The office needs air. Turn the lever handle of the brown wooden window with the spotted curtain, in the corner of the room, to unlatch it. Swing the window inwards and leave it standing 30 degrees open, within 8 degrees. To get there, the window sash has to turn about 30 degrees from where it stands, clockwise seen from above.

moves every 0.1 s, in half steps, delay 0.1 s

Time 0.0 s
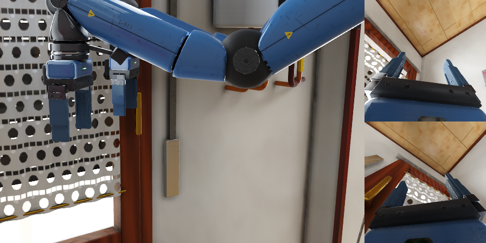C512 R465550509500600500485500401094e542514517 L450548440500600500485500401094e526513429

hold
R508508498 L504500512504502505500
R522522496501500503500 L507504532508506513500
R535536495501500506500 L512508550512510518500
R544544496501500506500 L515508563516514523500
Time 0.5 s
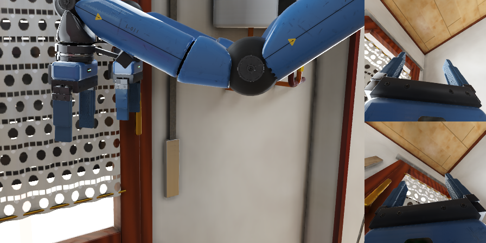C512 R468554509498600500485500401094e544517517 L451549445494600504482503402094e528516429

R547546498501500506500 L518510573518514527500
R547548503501500506500 L518510576520514528500
R547546506501500506500 L517510575520514528500
R546544507501500506500 L517510575518514527500
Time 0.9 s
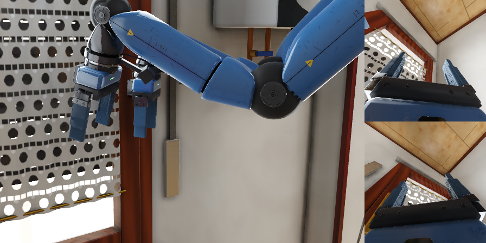C512 R478564509494600501485500401094e556529517 L454551461475595519470511405094e538527432

R544542511501498506500 L518510576518516527500
R544540513501498506500 L518510576520516528500
R545540516501500506500 L520508577520514528500
R544538518501500506500 L521508575518514527500
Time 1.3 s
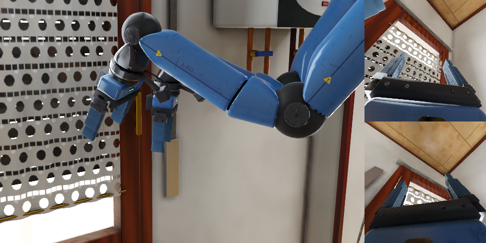C512 R488574512489599502486500401094e569538519 L458554478459584535456515411094e550535433

R542536519501500506500 L521508575518514527500
R541536521501500506500 L521508575520514528500
R540534523501500506500 L522508574520514528500
R539532524503500507500 L523508572520516528500
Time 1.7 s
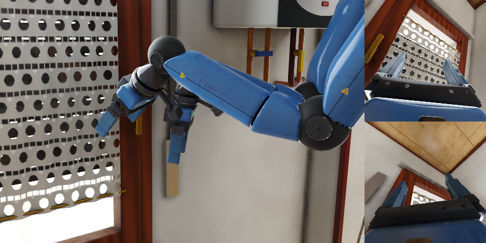C512 R497582516485599502486500401094e581545521 L462555495447569550444516419094e561541434

R541532526503500507500 L523508572520516528500
R540532527501500506500 L522508571518514530500
R537532528501500506500 L523508569517514529500
R535532527500500507500 L526510569518516527500
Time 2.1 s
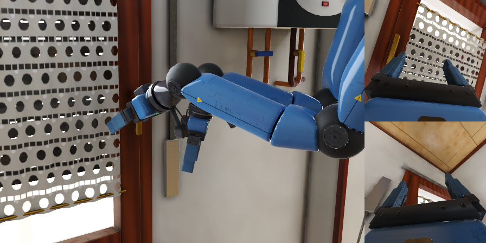C512 R506589522480598503486500401094e594549523 L467557511441548565432513428094e569544434

R535530527500500507500 L525508566520516528500
R534528528501500506500 L525508563520514528500
R531528526503500507500 L525508559518514527500
R526526523 L523508552516514523500
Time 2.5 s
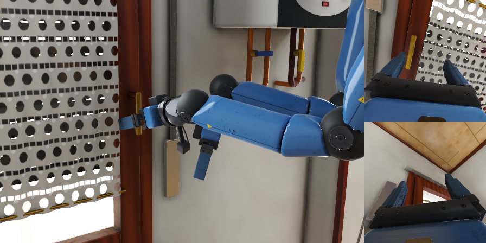C512 R513596529475597504486500401094e606551524 L472559525441526577422507438094e573545435

R524522519502500504500 L519508542514512519500
R518516517 L516506533510508517500
R512512511501500503500 L510502521508504513500
L505500511
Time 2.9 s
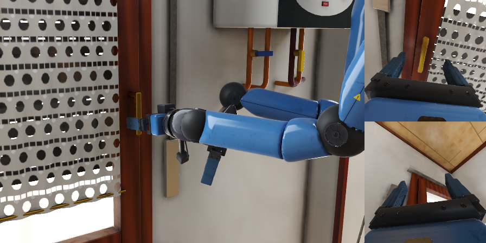C512 R518600533473596505486501401094e613551524 L476561534444511582417501444094e572545438

R502500501
L501498498500502500500
hold
L500500500
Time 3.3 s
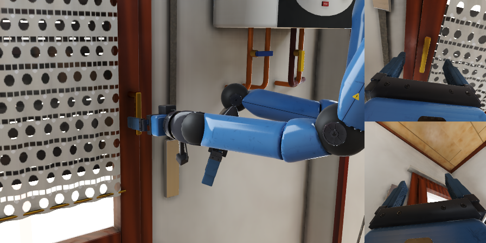C512 R518601533472596505486501401094e614551524 L476560535445509583417500445094e572544438

hold
hold
L485500526500500500462
L469502549500500500460
L462504559500500500460
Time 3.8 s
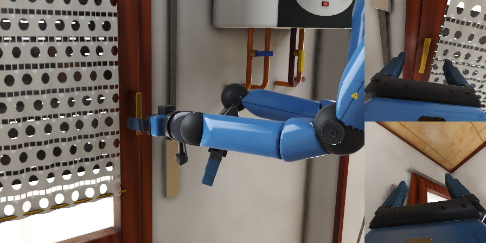C512 R518600533472596505486501401094e614551524 L475561537445509583417500445094e570543440

L464508556
L472506544
L484504528498500499460
L492500512498500499472
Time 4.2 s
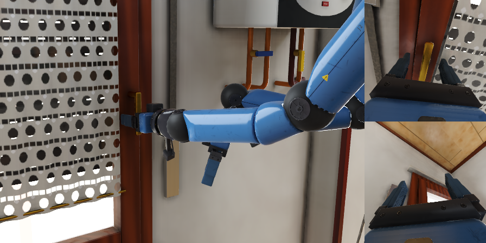C512 R518601533472596505486501401094e614551524 L467562549445508583417500445065e559535450

hold
L501500498
L501500498500500500462
L500500500
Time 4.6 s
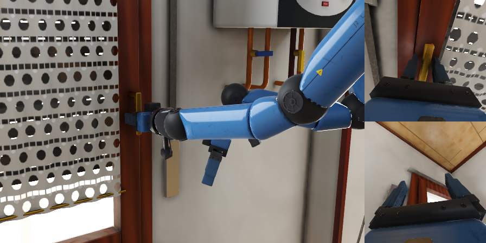C512 R518600533472596505486501401094e614551524 L466562550445509583417500445037e557533452

hold
hold
R500500500 L498500499499500502500
L495500497493500510500
L490500493488500518500
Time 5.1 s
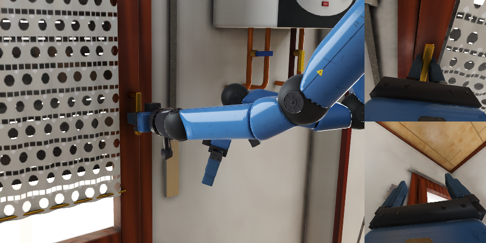C512 R518601533472596505486501401094e614551524 L466562550445509583417500445022e557533452

L487498491483500525500
L484498489480500530500
L484496489478500531500
L484494489478500531500
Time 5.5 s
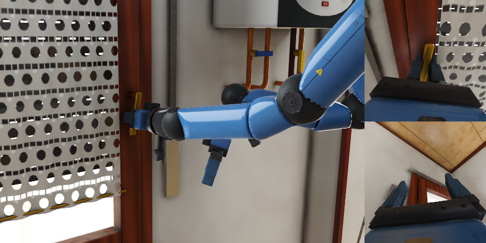C512 R518601533472596505486501401094e614551524 L463561548443510582418479446022e556533452

L484492489477500533500
L484492489477502533500
L485490490477502530500
L487490491477500530500
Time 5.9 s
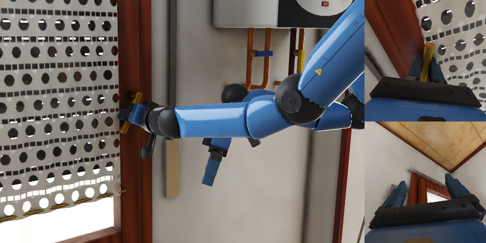C512 R518601533472596505486501401094e614551524 L460560545441510580427452452022e555533451

L486488493478500531500
L486486493477500533500
L487486494476500532500
L489484495477500530500
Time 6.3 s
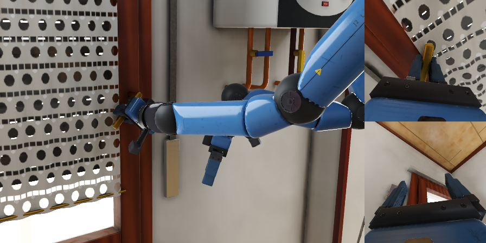C512 R518600533472596505486501401094e614551524 L457557543439510579441429463022e555533450

L489484495478500531500
L492482494477500533500
L492482494477500533500
L494482498478500531500
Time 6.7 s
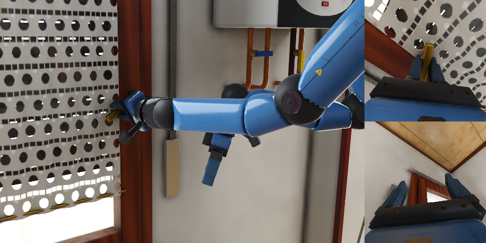C512 R518600533472596505486501401094e614551524 L455554541437509577459412476022e555533450

L494482498477500530500
L496482499477500530500
L497484501482500526500
L500488500485500521500
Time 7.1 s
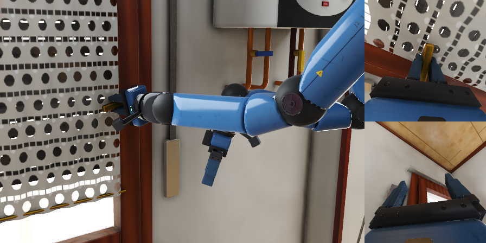C512 R518601533472596505486501401094e614551524 L453550541435507576480402492022e555533449

L507490490489502516500
L515494479492506512500
L526496462495510507500
L533498448498514503500
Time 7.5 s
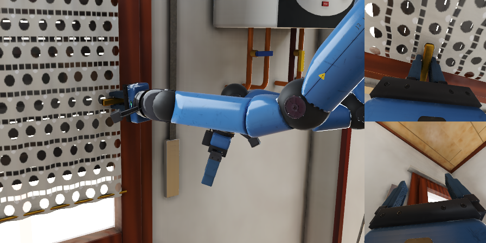C512 R518601533472596504486501401094e614551524 L454547539435506576491400500022e557535447

L538500434499518502500
L540500423499520502500
L541500416500520500500
L538502412500520500500
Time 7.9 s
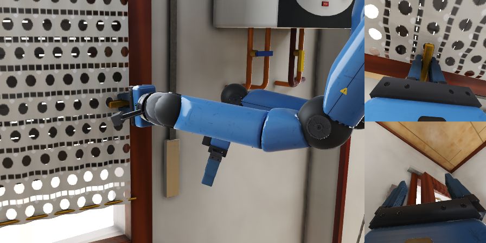C512 R518601533472596504486501401094e614551524 L463547524446506584493400502022e564542436

L533502409500520500500
L530502407501522498500
L527502404501522498500
L521502405500522500500
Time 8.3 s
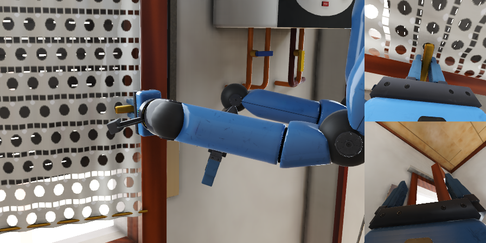C512 R518601533472596504486501401094e614551524 L471547504461505592494400503022e570546426

L518502410500520500500
L512502419500518500500
L507502437498512499500
L505502457498508499500
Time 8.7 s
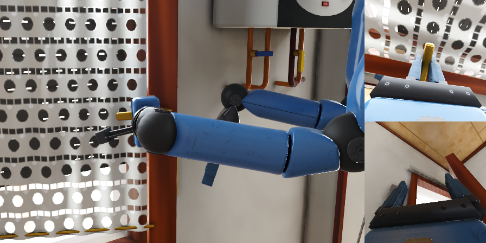C512 R518601533472596505486501401094e614551524 L475547483477505597495400504022e569546420

L502502480
hold
L501502503500500500500
hold
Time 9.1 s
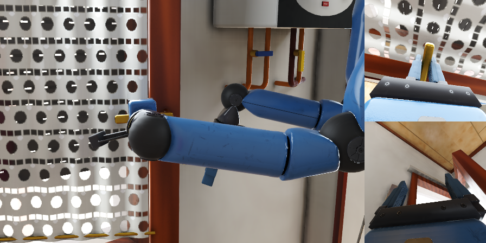C512 R518601533472596505486501401094e614551524 L476547477481505598494400504022e567545418

hold
L502502501500500500517
hold
hold
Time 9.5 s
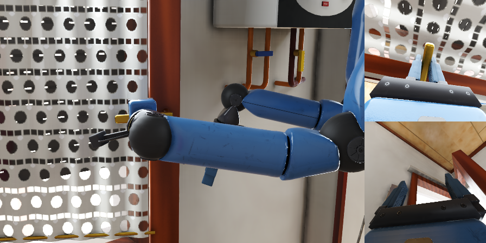C512 R518601533472596505486501401094e614551524 L476547477481505598494400504022e567545418

hold
hold
L500498500
L501498496500500500536
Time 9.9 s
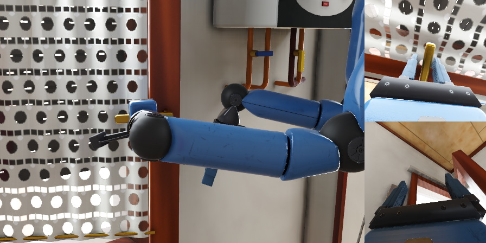C512 R518601533472596505486501401094e614551524 L476547477481505598494400504039e567545418

L505496472
L511496442500500500540
L515494418
L516494409
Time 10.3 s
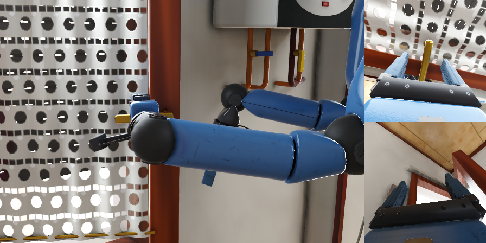C512 R518601533472596504486501401094e614551524 L477547469480506598494400505089e568546416

L514494420
L512496440
L507498468
hold
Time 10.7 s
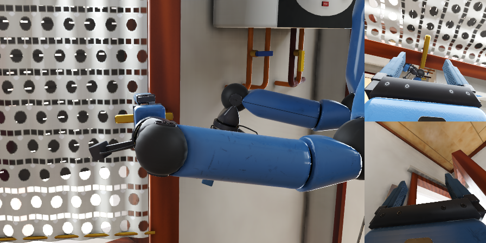C512 R518601533472596505486501401094e614551524 L481546453480506598495400505093e570546412

hold
hold
hold
hold
hold
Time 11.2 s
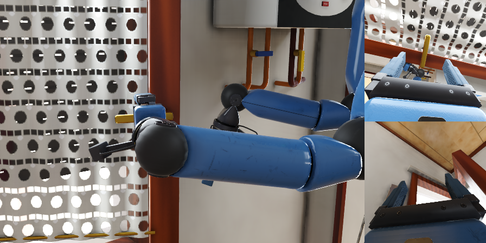C512 R518601533472596505486501401094e614551524 L481546453481506598494400505093e570546411

hold
hold
hold
hold
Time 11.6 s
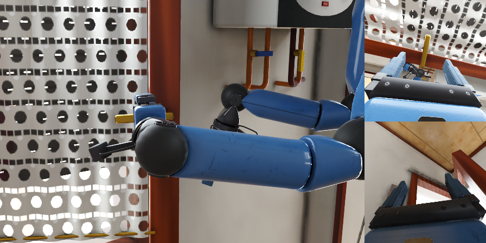C512 R518601533472596505486501401094e614551524 L481546453481506598494400505093e570546411

hold
hold
hold
hold
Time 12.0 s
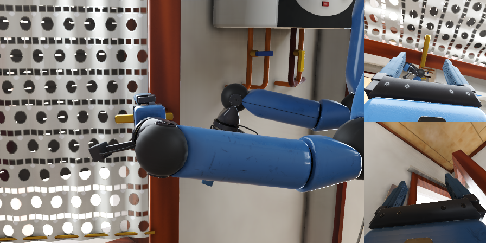C512 R518601533472596505486501401094e614551524 L481546453481506598494400505093e570546411

done
